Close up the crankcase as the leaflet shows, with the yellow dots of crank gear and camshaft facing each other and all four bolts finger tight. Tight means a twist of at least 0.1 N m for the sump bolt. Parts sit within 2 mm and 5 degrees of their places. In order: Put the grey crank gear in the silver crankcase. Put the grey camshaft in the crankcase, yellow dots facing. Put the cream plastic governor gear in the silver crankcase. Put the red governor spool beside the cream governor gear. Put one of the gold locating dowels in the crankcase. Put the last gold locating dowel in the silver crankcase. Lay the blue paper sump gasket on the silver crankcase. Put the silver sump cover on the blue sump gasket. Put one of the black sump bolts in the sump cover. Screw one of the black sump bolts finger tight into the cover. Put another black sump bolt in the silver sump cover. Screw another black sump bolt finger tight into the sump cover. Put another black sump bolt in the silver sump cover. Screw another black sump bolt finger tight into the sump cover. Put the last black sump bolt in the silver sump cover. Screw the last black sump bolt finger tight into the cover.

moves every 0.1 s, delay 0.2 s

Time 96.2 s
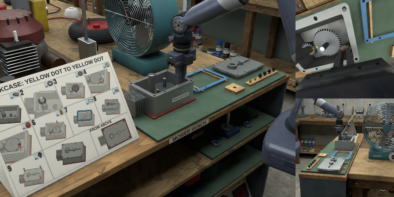C528 R532641546500600501575499566018e589532508

hold
R501496500
R501493501
R501493501
R501494500
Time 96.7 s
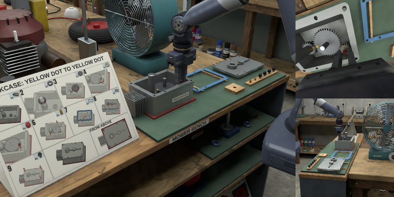C528 R532640546499600501575500566019e589531508

hold
hold
R501500500500500499481
hold
hold
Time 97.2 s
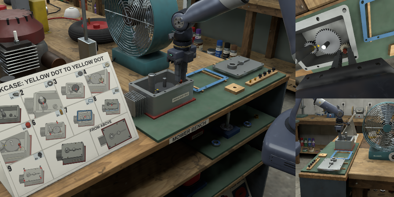C528 R532638546500600501575499566018e590531507

hold
hold
R501500500
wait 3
R501501500
R501502500
R501503500
hold
R501504500
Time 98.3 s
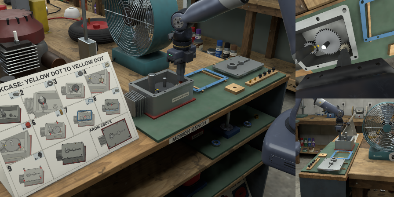C528 R532638546500600501575499566000e590531507

R501505500
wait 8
R502506500
R501507500
R501508500
R501509500499500500500
R502510500
R502512500
R501513500
R501514500
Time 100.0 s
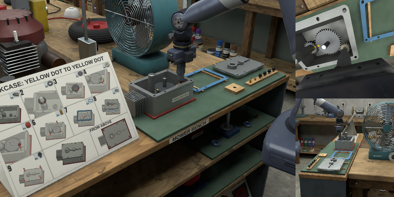C528 R532638546499600501575500566000e590531507

R501515500
R501516500
R501517500
R501518500
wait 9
R501513500
R502508500
R502503500
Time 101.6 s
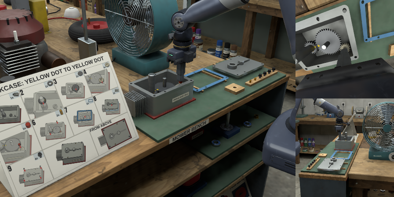C528 R532638546499600501575500566000e590531508

R502498500500500500524
R501493500
R501489500
R501489500
R501490500
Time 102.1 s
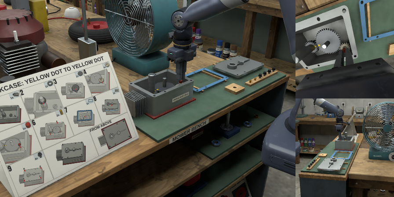C528 R532636546500600501575500566017e591530507

R501494500
hold
hold
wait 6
R515501507
R529502513
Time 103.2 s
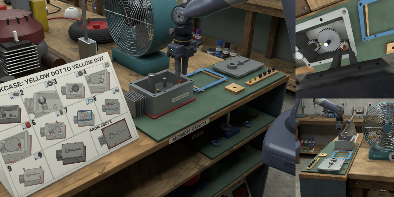C528 R532633546500600501575500566024e592529506

R535501515
R536501515
R536502516
R536502516
R537501517
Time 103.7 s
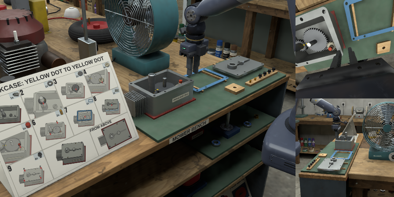C528 R548634552499600501575500566024e601526508

R534500515
R521500509
R508500503
hold
hold
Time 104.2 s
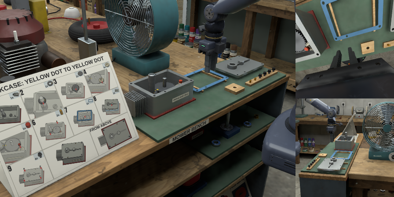C528 R563635559499600500575500566024e607524509

hold
R500499500500501500500
hold
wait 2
R517505507500500500497
R534509513
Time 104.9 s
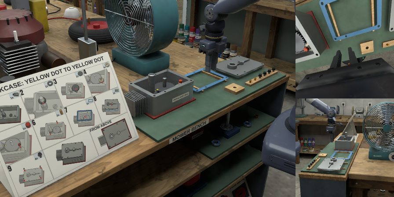C528 R563635559500600501576500565024e607524509

R541509516
R540508516
R541510516
R541511516
R540512515
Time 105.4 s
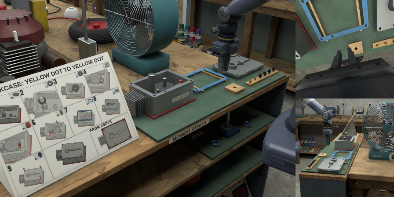C528 R581639567499600500576500565021e614524513

R540511515
R539510515
R537509516
R527511512
R515512506
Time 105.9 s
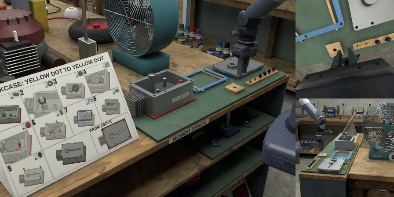C528 R603645575499600500576500565021e621526520

R509513503
R507512503
R505508502
hold
hold
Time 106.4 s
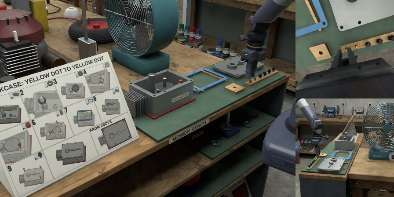C528 R610652578499600500576500565021e622529525

hold
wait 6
R499500499
hold
hold
hold
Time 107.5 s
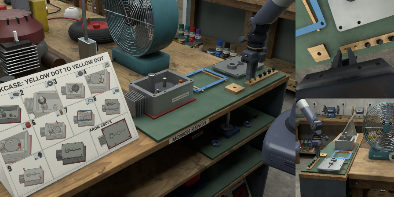C528 R610652578500600501576500565021e622529525

R501503500
R502507500
R502508499
R501507499
R501504500
R500501500
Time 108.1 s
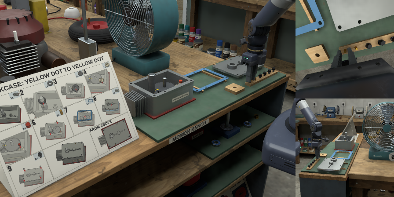C528 R610655578500600501576500565021e622530527

R500500500
hold
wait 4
R500499500500500500479
hold
hold
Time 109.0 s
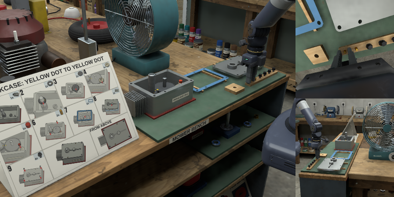C528 R610656578500600501576500565017e622530528

hold
hold
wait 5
R501495500
R501490500
R501488499
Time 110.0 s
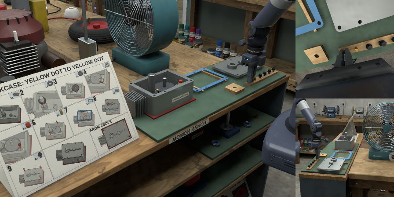C528 R611655578500600501576500565007e622530527

R499488498
R491481494
R482474490
R477471487
R476473487
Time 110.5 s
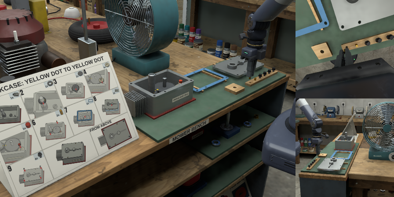C528 R607646576500600501576500565007e622526520

R474480485
R471487482
R469491481
R469491482
R469491482
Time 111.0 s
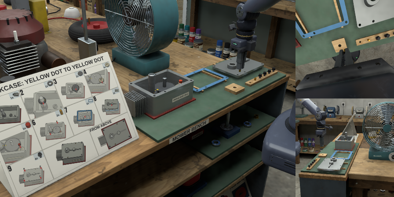C528 R592636568500600501576499565007e618522510

R470490481
R470490481
R470490481
R469490481
R468491482
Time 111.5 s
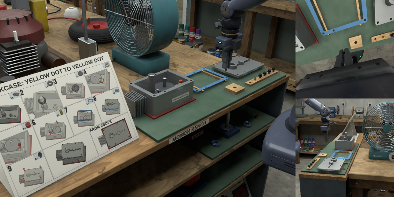C528 R574631558500600501576499565007e614521504

R467494480
R466498478
R464500478
R463500479
R464500478
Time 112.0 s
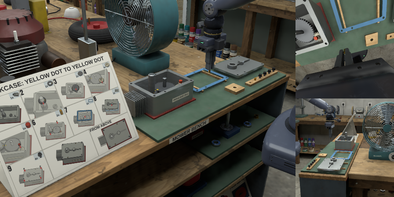C528 R556628547500600501576499565007e608521501

R465501477
R465500477
R466500478
R467500478
R467500477
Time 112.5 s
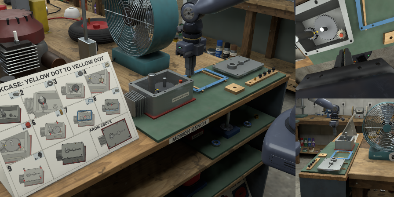C528 R536628535500600501576499565007e598525499

R466500477
R467500478
R478502484
R491504492
R497504497
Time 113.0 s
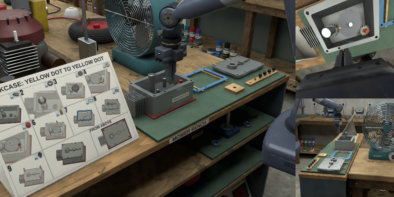C528 R518629523500600501576499565007e587529497

R498504497
R497504496
R497503497
R498502498
hold
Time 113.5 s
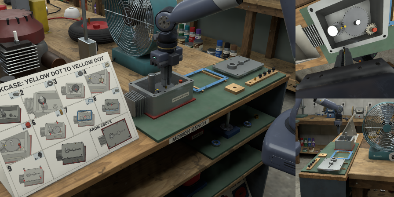C528 R516632521500600501576500565007e585530496

R501499500
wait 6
R502499501
hold
hold
hold
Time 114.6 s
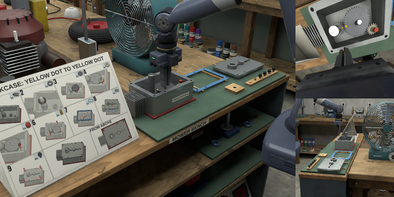C528 R516632522500600501576500565007e585531496

R501501500
R501503501
R501504501
R501503501
hold
R501500500
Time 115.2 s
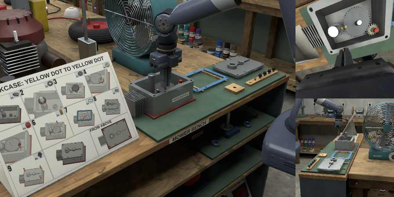C528 R516633522500600501576500565007e584531497

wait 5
R501500500
hold
R501501500
hold
hold
hold
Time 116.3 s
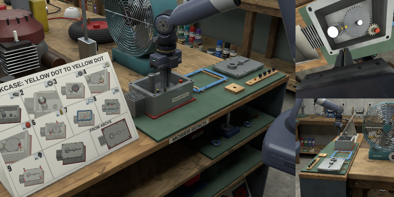C528 R516634522500600501576500565007e584531497

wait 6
R501500500
R501501499
R501502499
R501502500
hold
R501501500
R501502500
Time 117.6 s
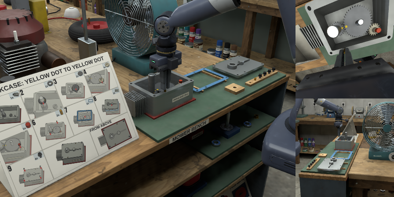C528 R516635522500600501576500565007e584532497

R501502500
R501502500
hold
R501501500
R501502500
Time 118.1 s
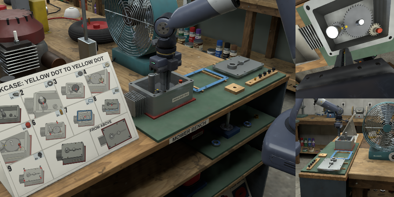C528 R516636522500600501576500565007e583532497

R501502500
R501502500
R501502500
R501502500
hold
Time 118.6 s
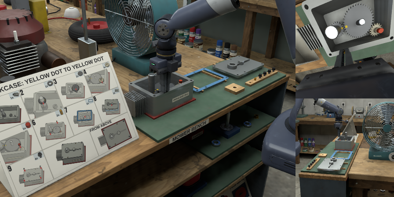C528 R516637522500600501576500565007e583532497

R501503500
R501504500
R501499500
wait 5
R501501500
R500502500
R500503500
R501504500
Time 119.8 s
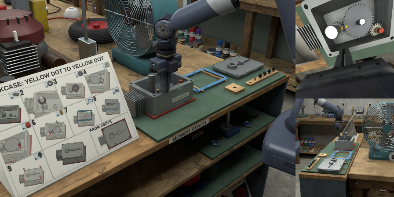C528 R516637522500600501576500565007e582532497

R501505500
R501506500
hold
hold
hold
hold
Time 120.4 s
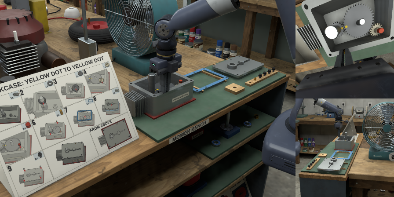C528 R516638522499600501576500565007e582532497

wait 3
R501503500
R501501500500500500514
R501500499
hold
R501499500
hold
hold
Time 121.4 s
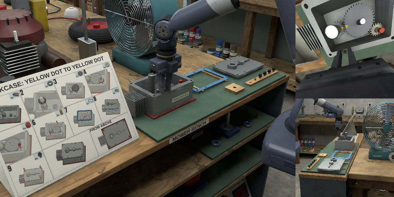C528 R516638521499600501576500565021e582532497

R501492501
R501485501
R501483500
R504485501
R515491509
R527497518
R533499522
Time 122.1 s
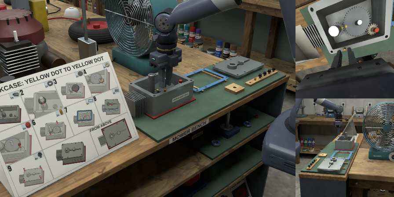C528 R517631522499600501576500565021e587529497

R534499522
R534500521
R532501521
R532500521
R533499521
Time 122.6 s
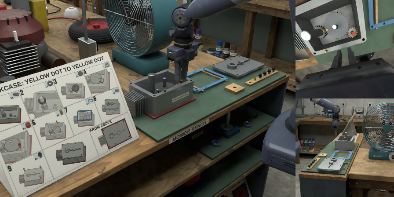C528 R534631533499600501576500565021e597525500

R533499521
R531500519
R519500512
R507500505
hold
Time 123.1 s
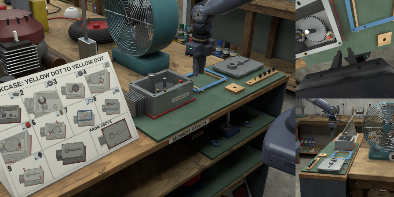C528 R551631544499600500576500565021e605522501

hold
hold
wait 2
R515501509
R530503519
R536504523
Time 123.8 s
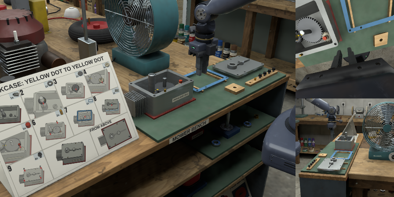C528 R552631545499600501576500565021e606522502

R535505523
R535505523
R535504523
R534504521
R533504521
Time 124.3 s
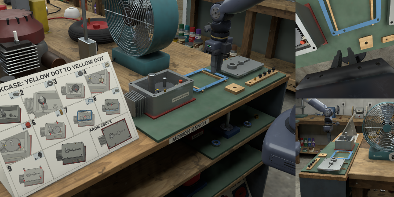C528 R571634557499600500576501565021e612522506

R533504522
R534504523
R534504522
R534505521
R534505522
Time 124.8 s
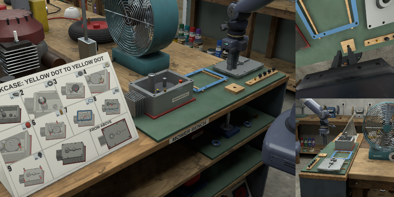C528 R589636569499600500576501565021e618523512

R533505521
R528508516
R522513511
R519515509
R518515508
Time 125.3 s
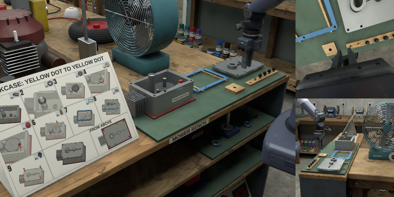C528 R606640579499600500576501565021e622525519

R519514507
R518514506
R513512504
R506510502
R503510501
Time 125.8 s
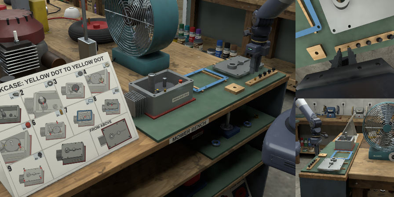C528 R616648583499600501576500565021e625529526

R503509501
R503506500
R501501500
hold
hold
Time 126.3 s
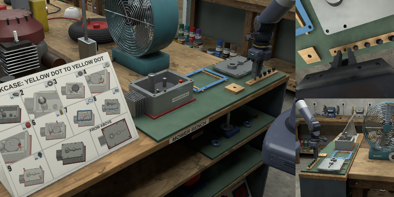C528 R618653584499600501576500565021e626530529

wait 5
R499500499
hold
hold
hold
R500503499
R500506499
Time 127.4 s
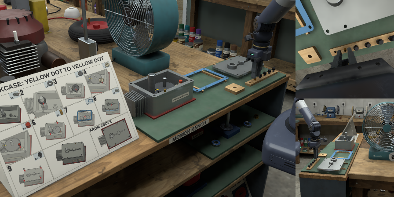C528 R617653584499600501576500565021e625530529

R500507499
R499507499
hold
hold
hold
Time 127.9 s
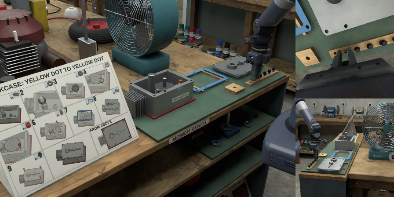C528 R617656584499600501576500565021e625532531

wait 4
R501500500
R502500501
hold
hold
hold
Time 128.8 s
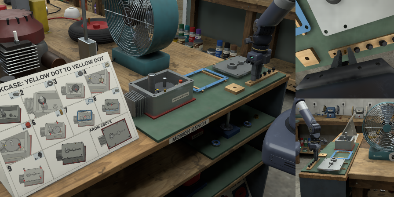C528 R617656584499600501576500565021e625532531

hold
hold
hold
hold
R500499499500500500479
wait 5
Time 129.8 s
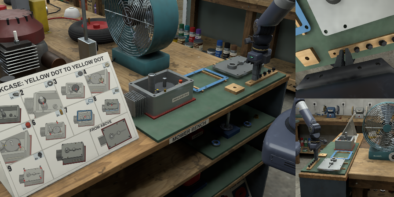C528 R617656584499600501576500565007e625532531

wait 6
R501495500
R501491500
R500488500
R497487499
R487482497
R475476494
R469472494
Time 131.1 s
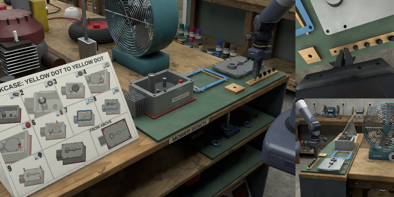C528 R616650584499600501576500565007e625529526

R468473494
R466480492
R462487489
R460490489
R460490489
